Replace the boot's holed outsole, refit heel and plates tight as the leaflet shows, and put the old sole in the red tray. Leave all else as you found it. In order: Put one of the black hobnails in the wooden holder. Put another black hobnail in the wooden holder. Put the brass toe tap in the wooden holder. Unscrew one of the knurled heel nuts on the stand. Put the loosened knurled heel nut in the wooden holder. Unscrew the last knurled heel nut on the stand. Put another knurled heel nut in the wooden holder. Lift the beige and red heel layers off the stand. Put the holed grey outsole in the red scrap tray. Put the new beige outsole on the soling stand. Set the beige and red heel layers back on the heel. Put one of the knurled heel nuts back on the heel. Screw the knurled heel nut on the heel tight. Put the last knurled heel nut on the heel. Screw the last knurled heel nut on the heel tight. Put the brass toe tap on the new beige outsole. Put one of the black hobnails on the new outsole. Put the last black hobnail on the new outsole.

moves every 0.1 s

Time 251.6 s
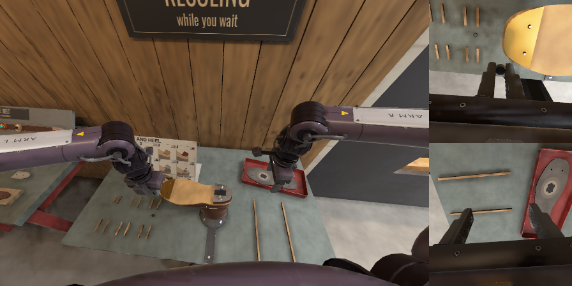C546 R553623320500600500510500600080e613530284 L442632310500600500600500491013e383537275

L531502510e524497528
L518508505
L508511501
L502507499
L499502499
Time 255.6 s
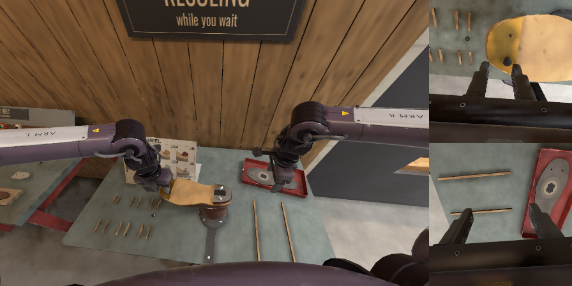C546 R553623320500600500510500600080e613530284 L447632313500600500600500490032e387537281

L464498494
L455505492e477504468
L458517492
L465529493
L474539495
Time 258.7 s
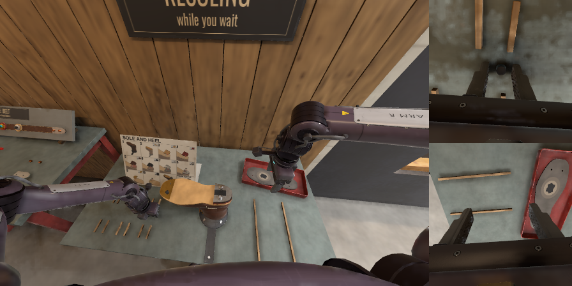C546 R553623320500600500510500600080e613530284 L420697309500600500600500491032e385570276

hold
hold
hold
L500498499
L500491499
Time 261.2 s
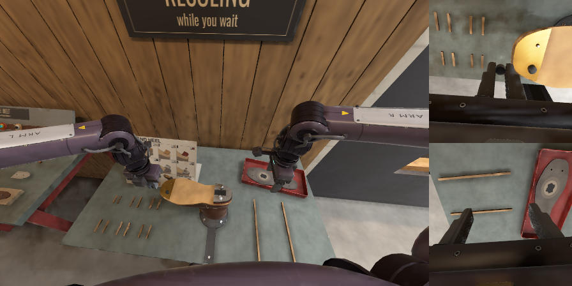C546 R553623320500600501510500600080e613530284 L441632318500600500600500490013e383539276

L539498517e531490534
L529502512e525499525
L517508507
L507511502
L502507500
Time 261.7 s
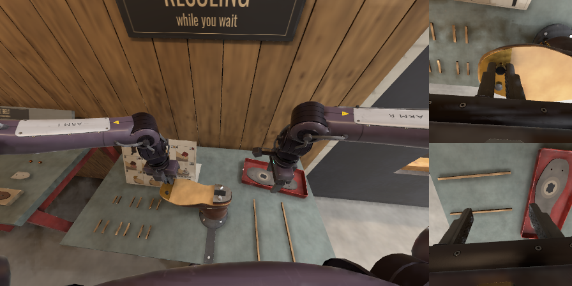C546 R553624320500600500510500600080e613530284 L452636323500600500600500490013e394537288

L500502499
hold
hold
L500500499
L500502499
L499503499
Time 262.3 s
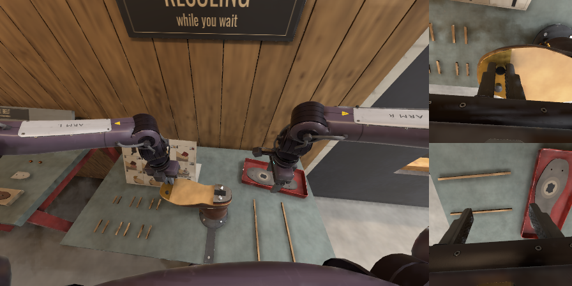C546 R553624320500600500510500600080e613530284 L452636324500600500600500490013e394538288

L499503499
L499504499
L500504498
L500503498
L499503499
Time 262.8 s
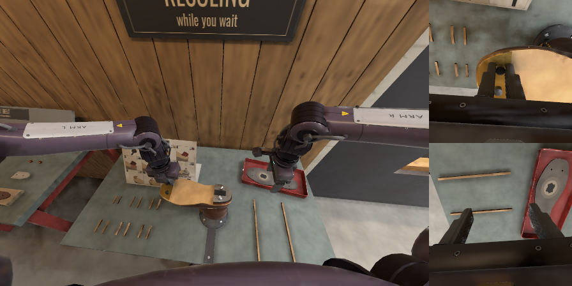C546 R553624320500600500510500600080e613530284 L452638323500600500600500490013e394539288

L499503499
hold
hold
L499500499
L499498499
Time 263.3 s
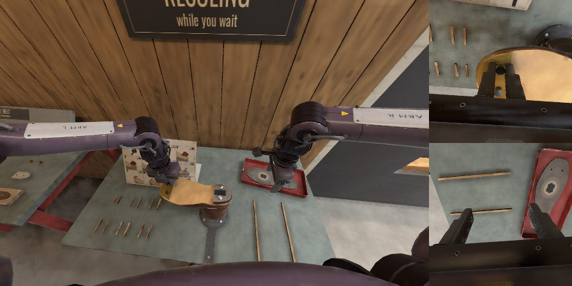C546 R553624320500600500510500600080e613530284 L452639324500600500600500490013e394539289

hold
hold
hold
L499498499501500500519
hold
L499498499500500500500
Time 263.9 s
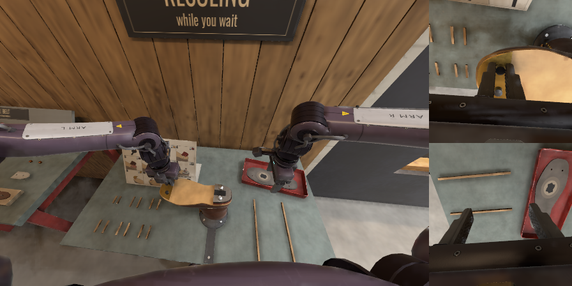C546 R553624320500600500510500600080e613530284 L452639323500600500600500490013e394539288

hold
hold
hold
L500494499
L500484499
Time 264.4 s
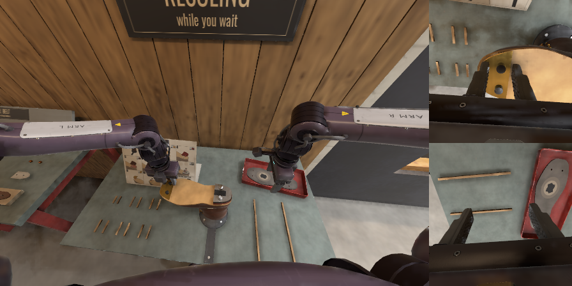C546 R553624320500600500510500600080e613530284 L452636324500600500600500490032e394539288

L495478499500500500540
L488477500500500500540
L478482501500500500540
L466489503500500500540e484494482
L457495505500500500531
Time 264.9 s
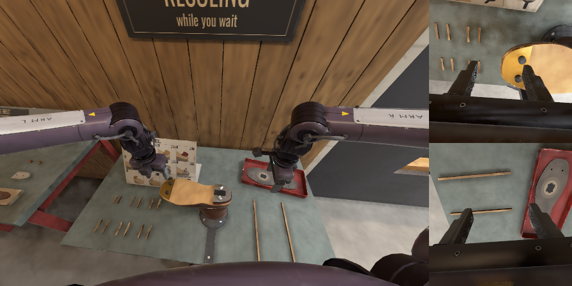C546 R553624320500600500510500600080e613530284 L440627325500600500600500490070e388535281

L454497506
L455498505
L458498505
L465498504
L476498502
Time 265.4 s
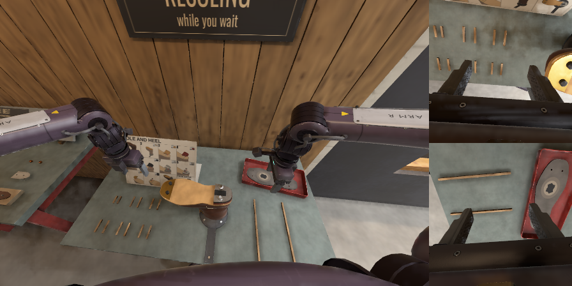C546 R553624320500600500510500600080e614530284 L418627328500600500600500490080e380536269

L487498501
L495499500
hold
hold
hold
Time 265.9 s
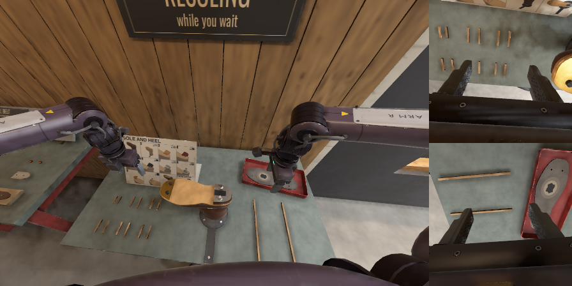C546 R553624320500600500510500600080e613530284 L416626329500600500600500490080e378537268

hold
hold
hold
hold
hold
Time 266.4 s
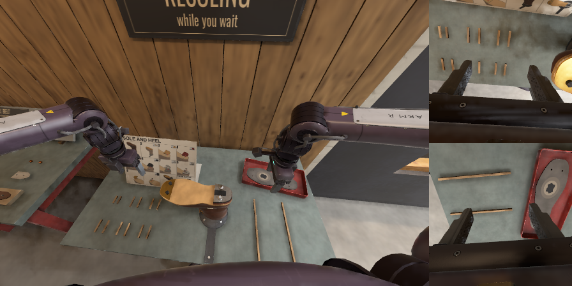C546 R553624320500600500510500600080e613530284 L416626329500600500600500490080e379537268

done
